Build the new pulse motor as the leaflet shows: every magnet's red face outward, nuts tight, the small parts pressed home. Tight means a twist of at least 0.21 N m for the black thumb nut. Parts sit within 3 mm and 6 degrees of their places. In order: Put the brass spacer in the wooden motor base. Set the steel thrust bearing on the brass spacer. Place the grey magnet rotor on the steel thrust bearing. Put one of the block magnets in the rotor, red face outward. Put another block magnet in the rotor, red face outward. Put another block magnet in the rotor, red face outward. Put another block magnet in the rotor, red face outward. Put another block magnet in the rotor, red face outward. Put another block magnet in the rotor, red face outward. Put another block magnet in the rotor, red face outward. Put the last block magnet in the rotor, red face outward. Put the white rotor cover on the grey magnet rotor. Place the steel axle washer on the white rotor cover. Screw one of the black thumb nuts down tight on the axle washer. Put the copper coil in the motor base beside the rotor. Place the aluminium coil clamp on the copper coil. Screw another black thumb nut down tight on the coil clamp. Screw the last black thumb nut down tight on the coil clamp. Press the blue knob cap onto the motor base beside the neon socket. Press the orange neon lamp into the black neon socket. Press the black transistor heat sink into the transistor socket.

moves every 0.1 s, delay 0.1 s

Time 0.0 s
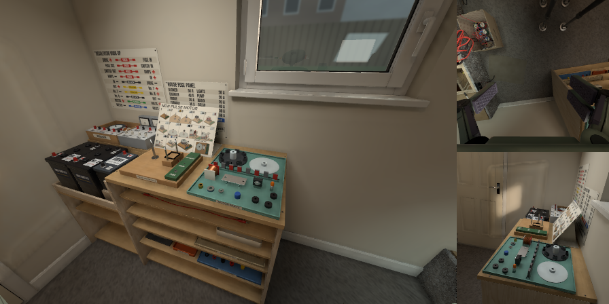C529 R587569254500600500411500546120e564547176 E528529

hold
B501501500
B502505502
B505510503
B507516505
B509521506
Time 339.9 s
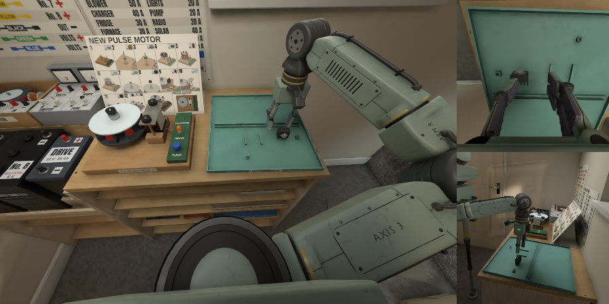C552 R546590352499600500400499496054e583550273 E497552

R513501502500501499500
R508501502
R505501502500501500500
hold
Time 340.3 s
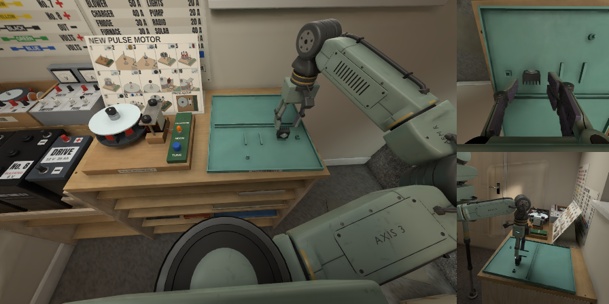C552 R552591353500600500400500497054e584551271 E497552

R500500500
hold
hold
R500500500
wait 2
R501506500
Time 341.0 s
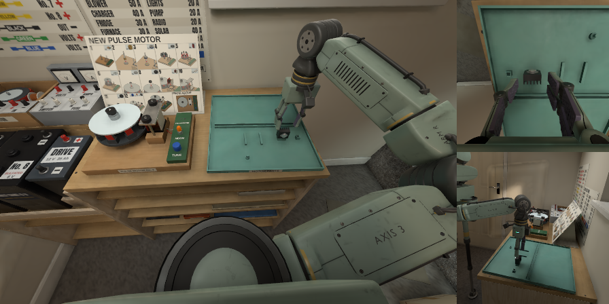C552 R552591353500600500400500498054e584551271 E497552

R501512500500499500500
R501517501
R501519501
R501518501e502506498
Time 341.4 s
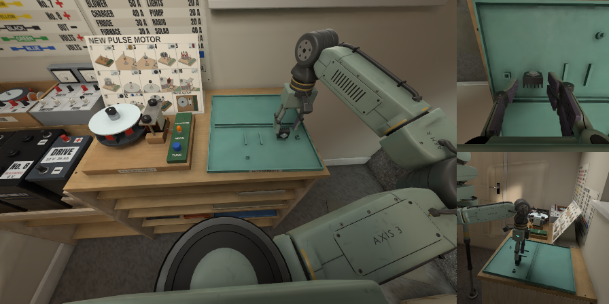C552 R552596353500600500400500497054e584554271 E497552

R500514500
R500508500
hold
hold
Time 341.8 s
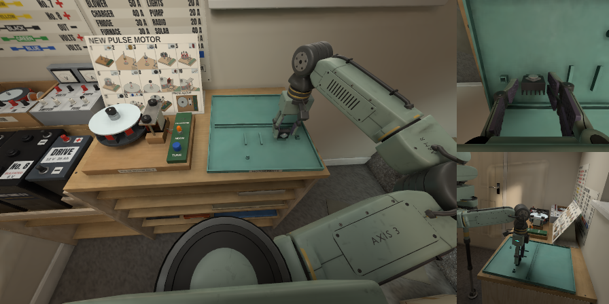C552 R552602354500600500400500497054e585556271 E497552

R500500500500500500474
hold
hold
hold
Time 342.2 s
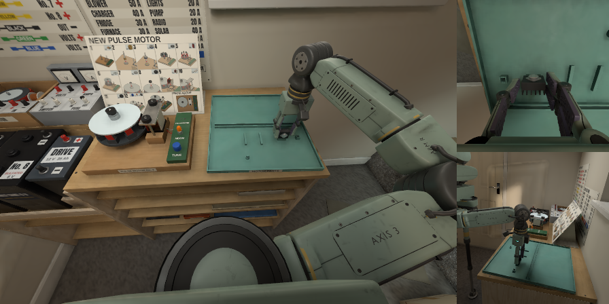C552 R553602354500600500400500497045e585556271 E497552

hold
hold
hold
hold
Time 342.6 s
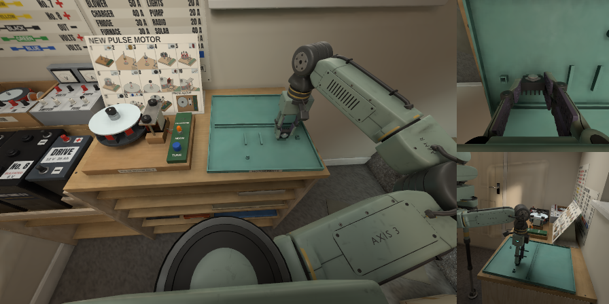C552 R552602354500600500400500497039e585556271 E497552

hold
hold
R500492500
R498484500
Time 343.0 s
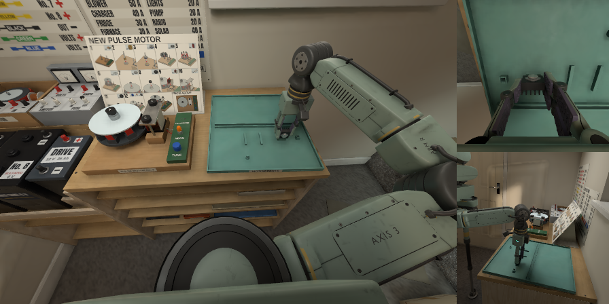C552 R553601353500600500400500497039e585556271 E497552

R490474502
R479469504
R461477507e487481521
R446489510e484485528
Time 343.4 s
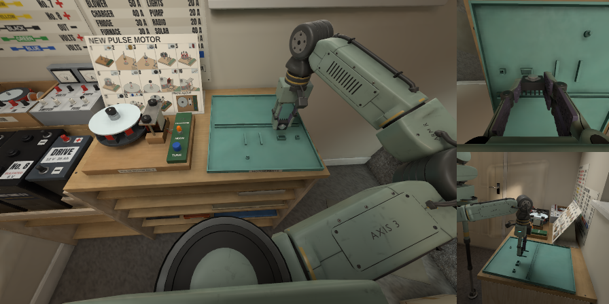C552 R546590355500600500400500497039e583551274 E497552

R440498511500499500500e482490533
R437501512e479492536
R436499511e475493538
R436497511e471491537
